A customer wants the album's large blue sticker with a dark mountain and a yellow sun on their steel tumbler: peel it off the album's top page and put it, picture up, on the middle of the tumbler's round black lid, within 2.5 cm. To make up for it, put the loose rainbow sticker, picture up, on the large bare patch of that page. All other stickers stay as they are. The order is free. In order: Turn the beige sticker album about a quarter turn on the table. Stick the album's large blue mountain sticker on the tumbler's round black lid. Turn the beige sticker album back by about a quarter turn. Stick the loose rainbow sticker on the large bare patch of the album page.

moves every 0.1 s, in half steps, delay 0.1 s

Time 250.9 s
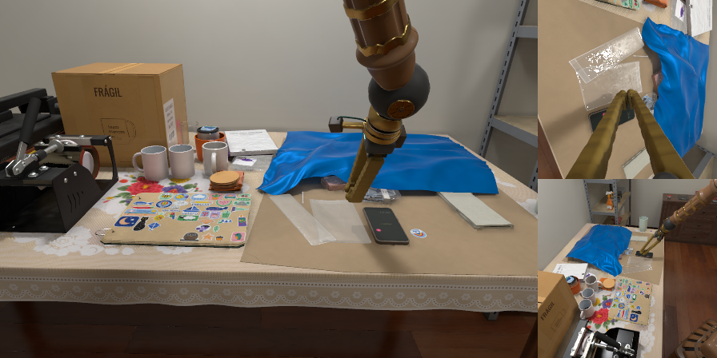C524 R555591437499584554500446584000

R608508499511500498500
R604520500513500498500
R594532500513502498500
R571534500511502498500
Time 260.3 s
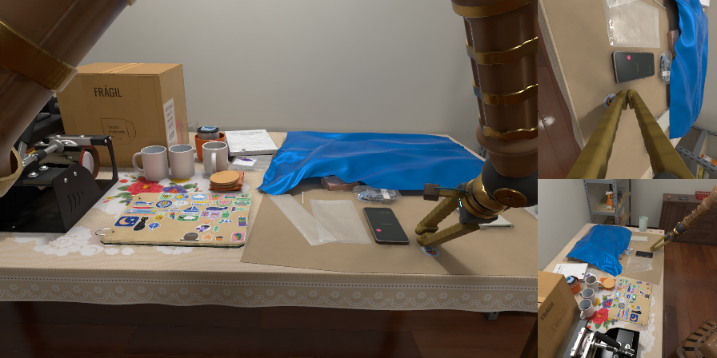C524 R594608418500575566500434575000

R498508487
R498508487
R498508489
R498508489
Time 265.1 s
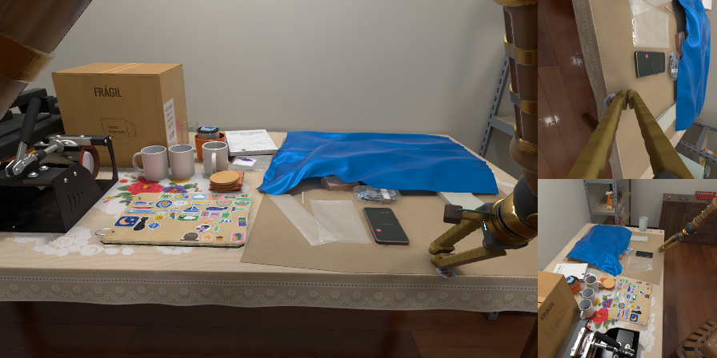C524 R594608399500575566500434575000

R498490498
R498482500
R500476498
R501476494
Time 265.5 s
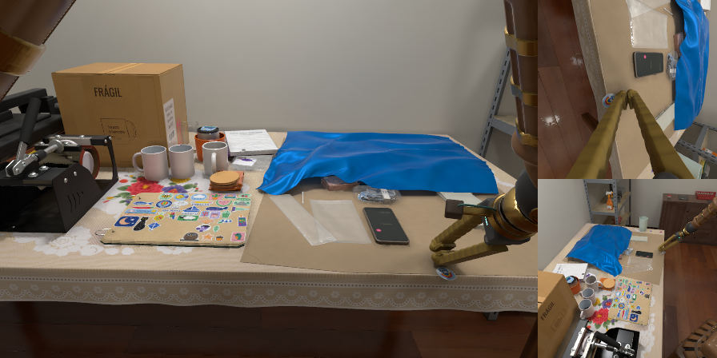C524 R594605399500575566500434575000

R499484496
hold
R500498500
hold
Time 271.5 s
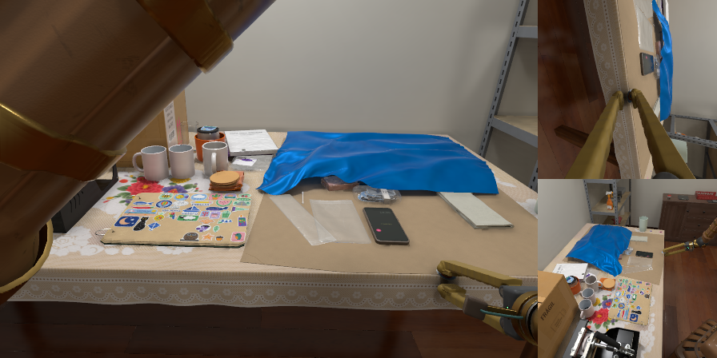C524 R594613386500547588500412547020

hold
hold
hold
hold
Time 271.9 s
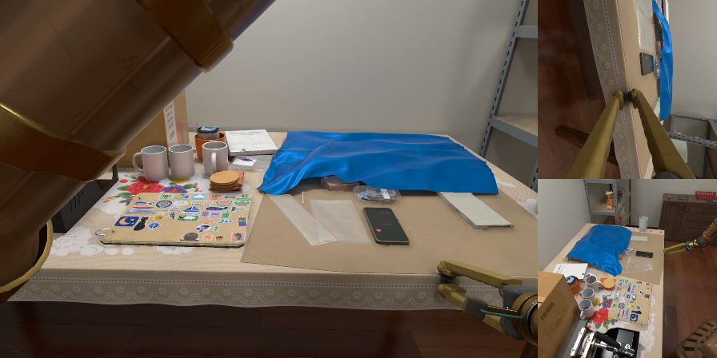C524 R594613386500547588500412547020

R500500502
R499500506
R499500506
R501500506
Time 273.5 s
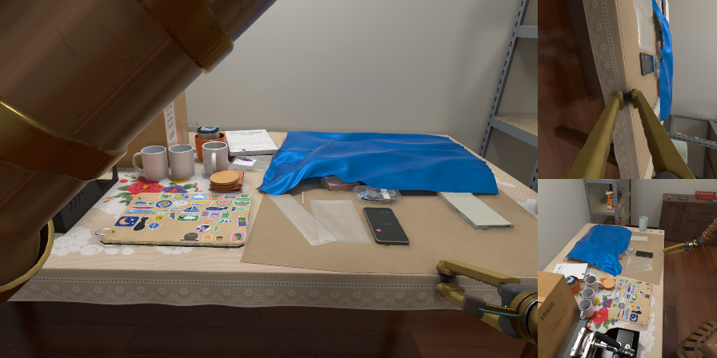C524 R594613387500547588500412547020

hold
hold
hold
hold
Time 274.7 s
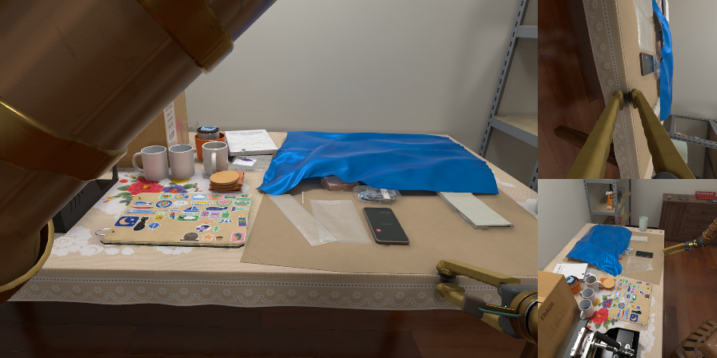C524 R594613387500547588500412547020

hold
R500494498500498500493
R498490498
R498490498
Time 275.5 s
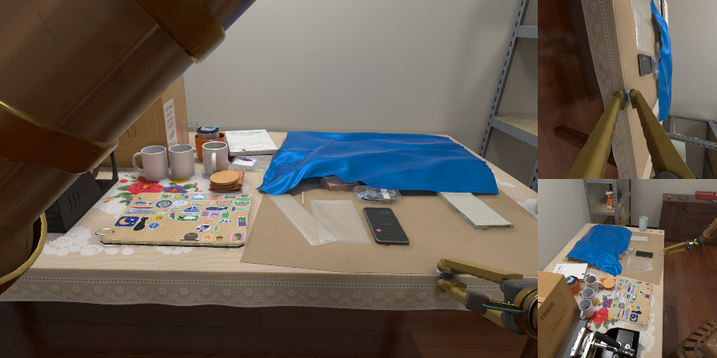C524 R594611387500547588500412547013

R500490500
R500490500
R500490500
R500492500
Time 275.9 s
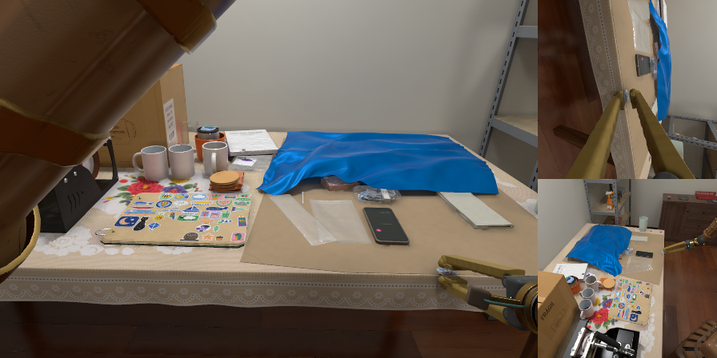C524 R594609387500547588500412547013

hold
hold
R500500500500500500487
hold
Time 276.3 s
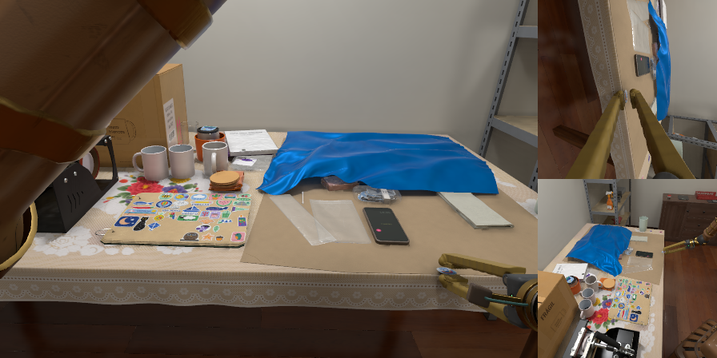C524 R594608387500547588500412547013

hold
hold
hold
hold
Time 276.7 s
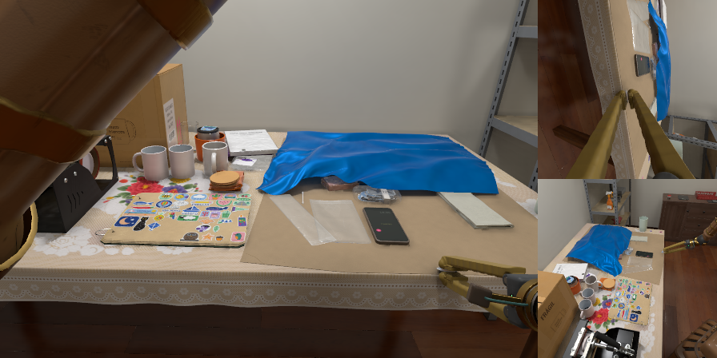C524 R594608387500547588500412547000

hold
hold
R500494502
R499486506
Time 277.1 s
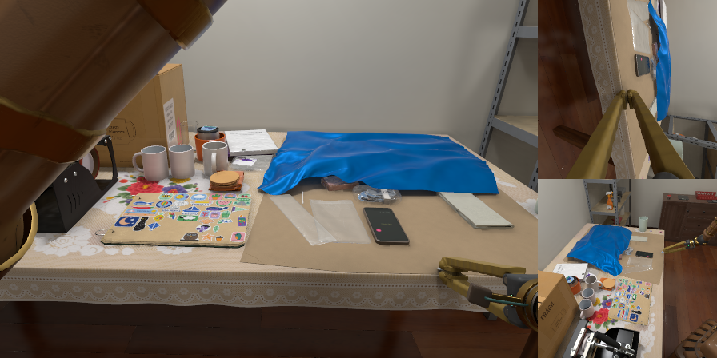C524 R594608387500547588500412547000

R500480512
R498474522
R489472535498494498500
R477472544498488498500
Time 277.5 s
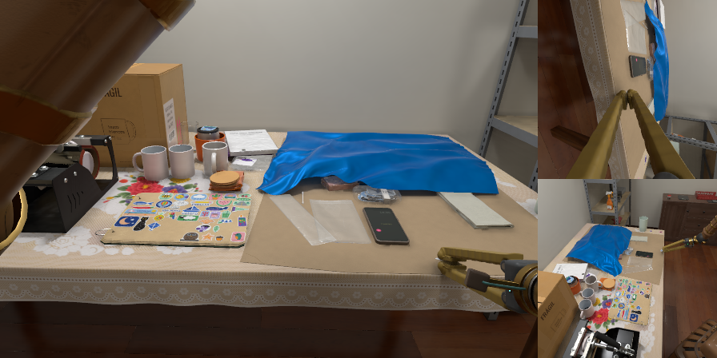C524 R593604390499547588500412547000

R457470555498484498500
R438468559498480498500
R419474547496478497500
R406484533496478499500
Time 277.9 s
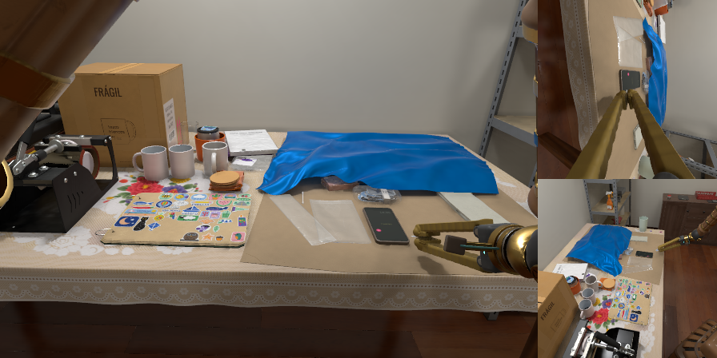C524 R582597402489549586491413549000

R400494521496478499500
R397498515498476500500
R396500510498476500500
R396500508496476499500
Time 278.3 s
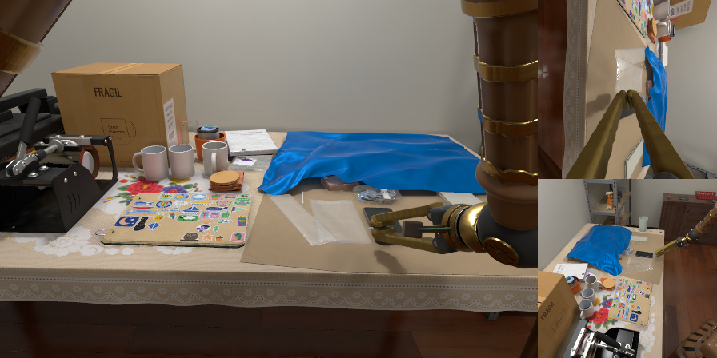C524 R560596407477552582482415549000

R396500508496476497500
R396500508496476499500
R398500509496476499500
R396500508494476499500
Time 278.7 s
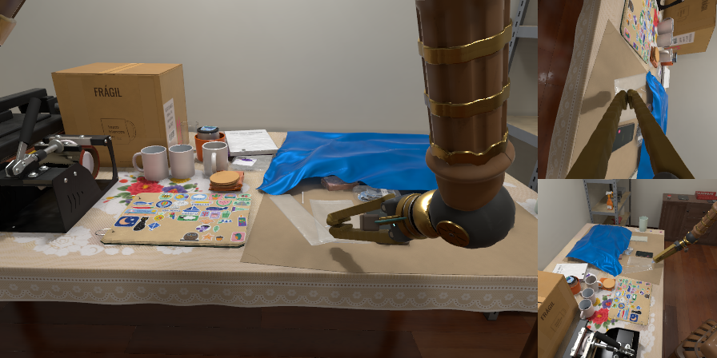C524 R537596409465555576472416547000

R396500508496476499500
R398500509496476499500
R398502509496476499500
R398500509496476497500
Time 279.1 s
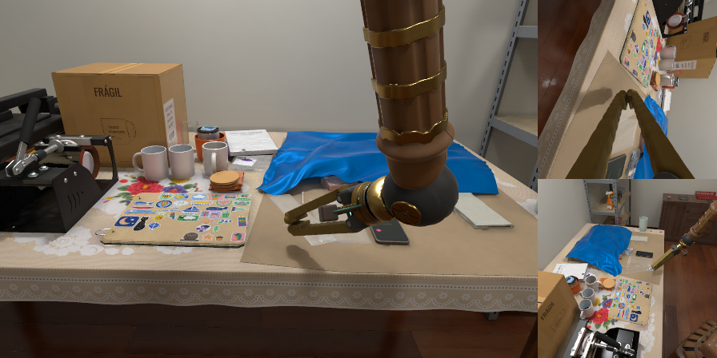C524 R517596411455557568464418545000

R396500508496478497500
R396500508496478499500
R398500509496476499500
R398498509496476499500
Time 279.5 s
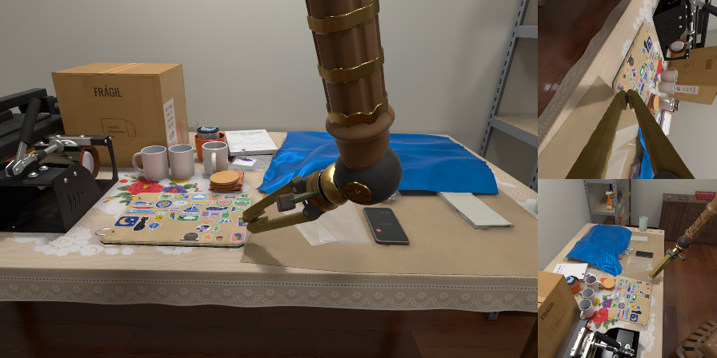C524 R491596413445561557454421540000

R398498509496478499500
R398500509496478499500
R398500509496478499500
R399500507498478500500
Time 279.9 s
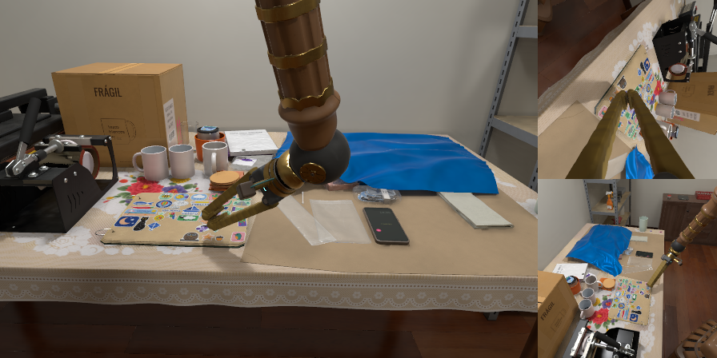C524 R469596415438564545446423534000

R399502507498478500500
R398504509496478499500
R399508507496478499500
R404512504498478500500
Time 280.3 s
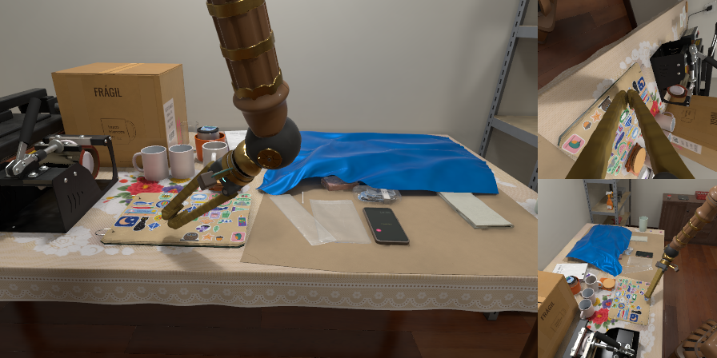C524 R446597416432566532440425527000

R422514501498482500500
R447512500498488500500
R473506501
R492502500500498502500
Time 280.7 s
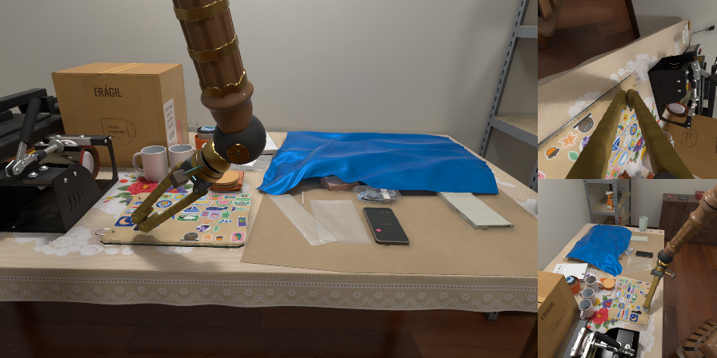C524 R431600417430567523436426521000

hold
hold
R500508500
R498518502
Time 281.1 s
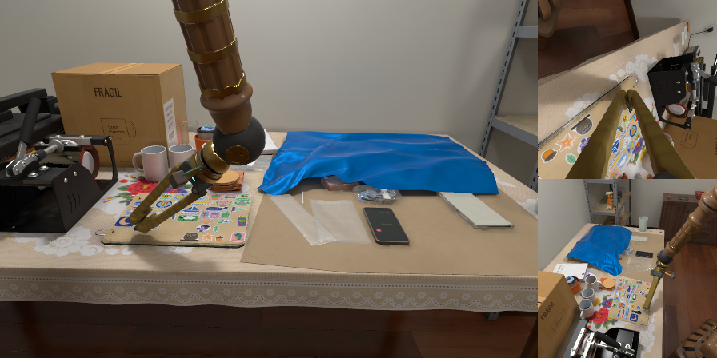C524 R431600417429567523436426521000

R498520502
R500514500
R500508500
R500506500500500498514
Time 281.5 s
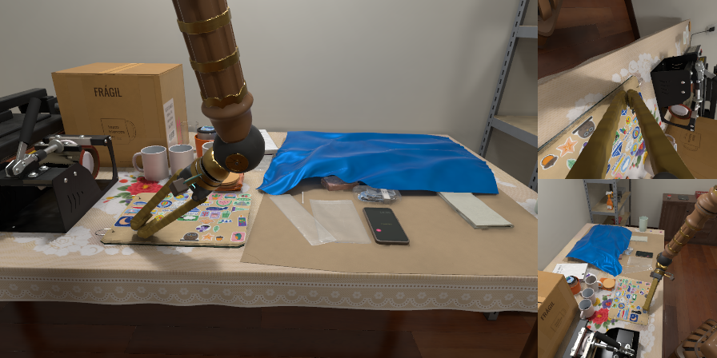C524 R430604417429567523437426521000

R500504500500500500503
R500502500498500498500
R500502500495500485500
R498502500491500472500
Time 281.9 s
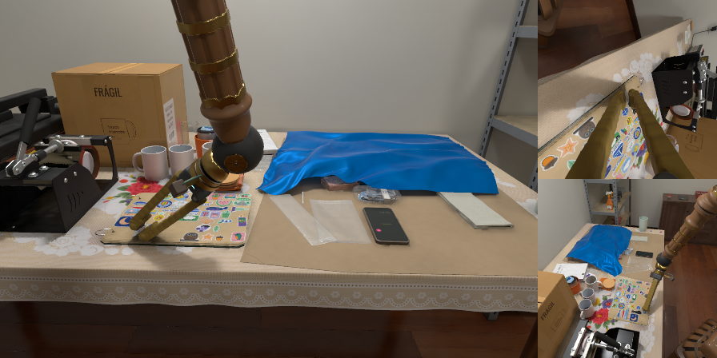C524 R430605417431569522435427521007

R498504500488500465500
R500504500489500463500
R500504500488500465500
R498504500488500465500
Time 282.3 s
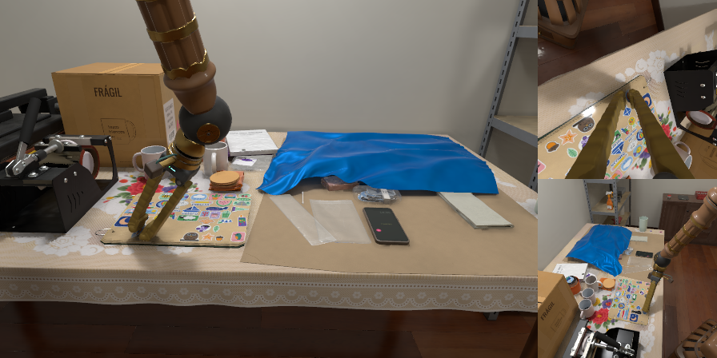C524 R430606417450585516419448526008

R498504500489500463500
R498502500489500463500
R500504500488500465500
R500502502488500465500
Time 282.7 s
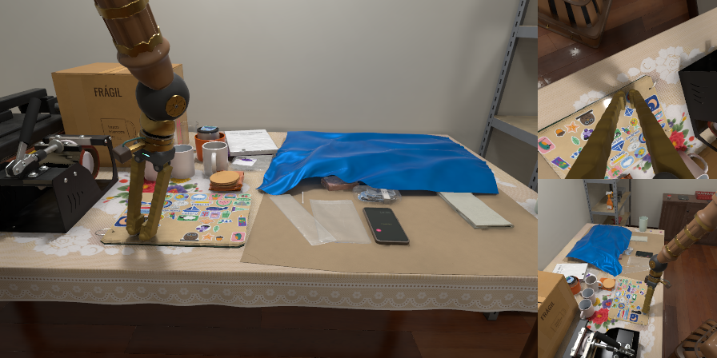C524 R430607417475596508408473530009

R502506500492500470500
R502508498492500476500
R505512497492500478500
R505514497492500478510
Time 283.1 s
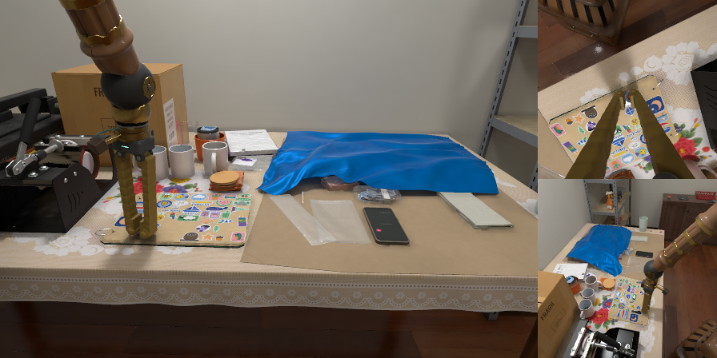C524 R430606417495600502405495530011

R507516497493502482500
R507518495494502487500
R509518494
R509512494
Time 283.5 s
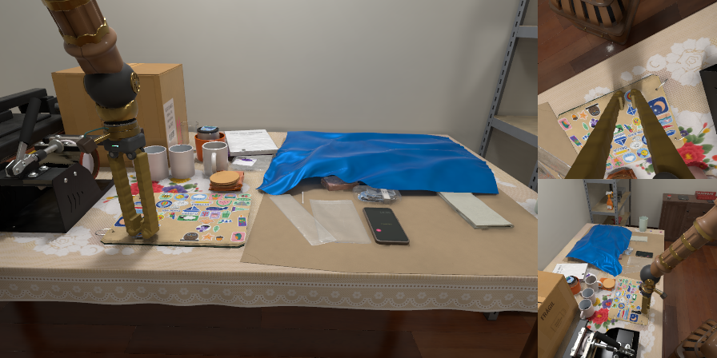C524 R431607417505600498405505531016

R511504494
R511504494498500498505
R509504496
hold
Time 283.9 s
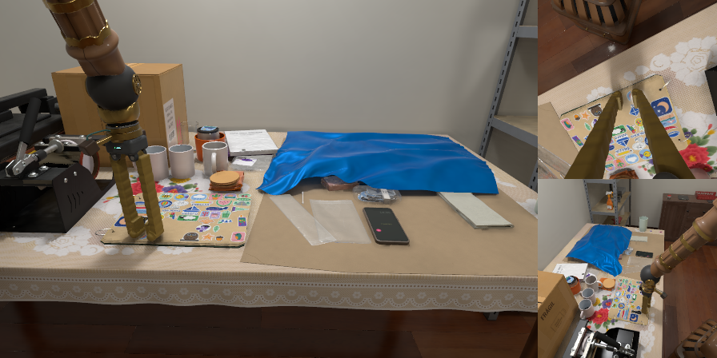C524 R433608416506600498405507531027

hold
R503498496
R503490496
R500478498
R500468500500500500540
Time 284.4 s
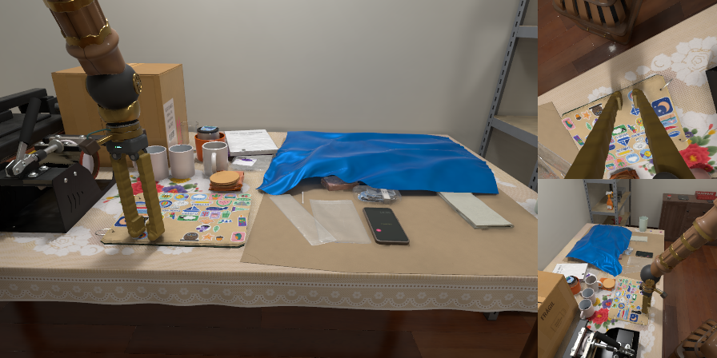C524 R433607416507600498405507531026

R500466500502500509540
R498464500505500517540
R498456500508500524540
R498448500509500528540
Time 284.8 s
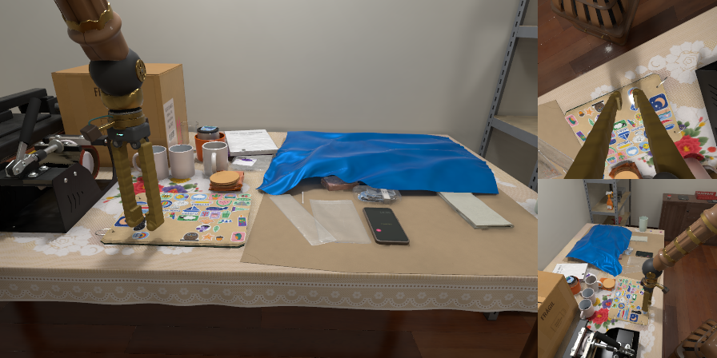C524 R433600416500600500405501531033

R496442499510500531539
R496442501510500531500
R498442502508500530500
R498442502508500532500
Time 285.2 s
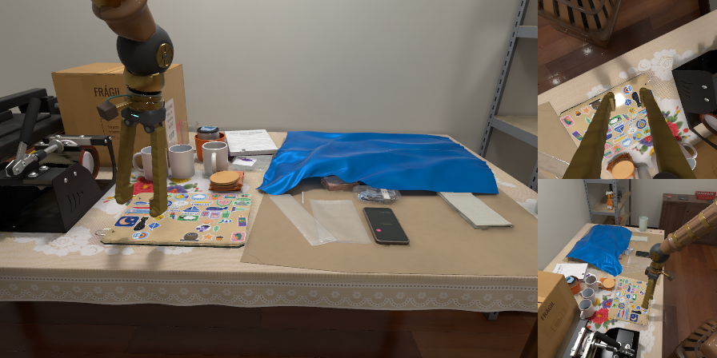C524 R432588416479597507407478530068

R496442501510500533500
R498444502510500531500
R498454500508500524500
R498468500505500517500
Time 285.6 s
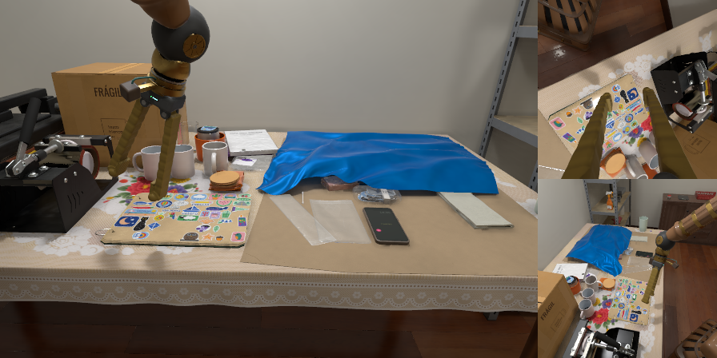C524 R432575416457589514415455528080

R500484500502500511500
R500496500
hold
hold
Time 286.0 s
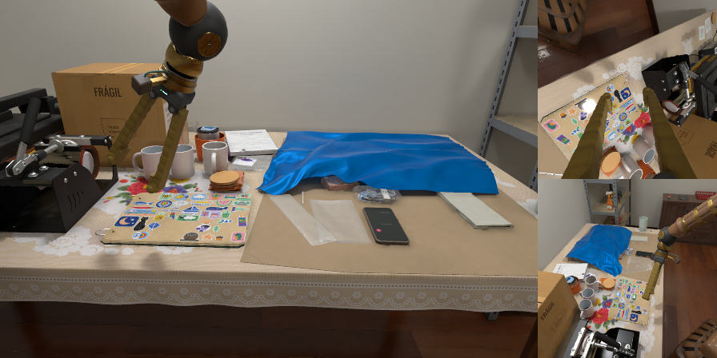C524 R432570416450585516419447526080

hold
hold
hold
hold
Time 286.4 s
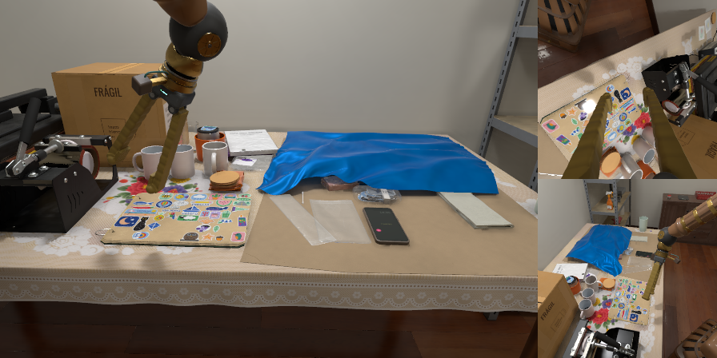C524 R432571416450585516419447527080

hold
hold
hold
hold
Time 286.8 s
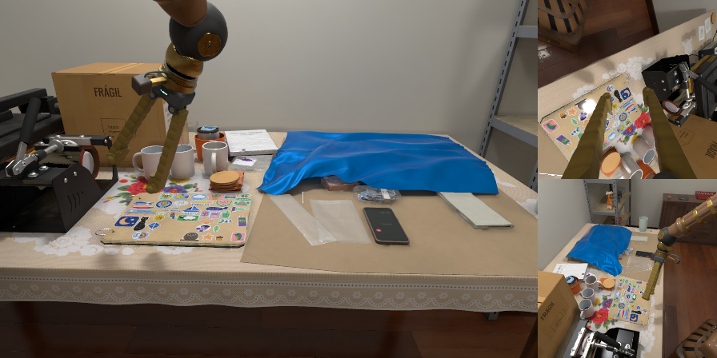C524 R432571416450585516419447527080

done
